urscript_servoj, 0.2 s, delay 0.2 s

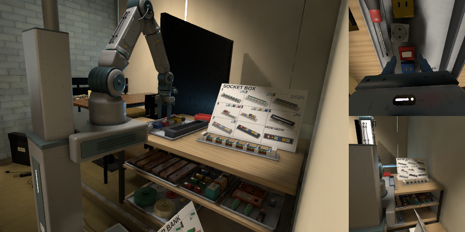R joints -17 28 -11 128 12 25 -8, 444 50 60, 0 0 -100, 6 -100 0, 58. Torso joints 596. Base. Camera -367 -729 323, 74 64 -22, 66 -75 5
servoj([-0.2936, 0.4850, -0.1909, 2.2411, 0.2153, 0.4303, -0.1359])
rq_move(120)
set_torso([0.596])
set_base([0.000, 0.000, 0.0000])

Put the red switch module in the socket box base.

servoj([-0.2771, 0.5461, -0.1700, 2.2266, 0.2341, 0.3926, -0.1416])
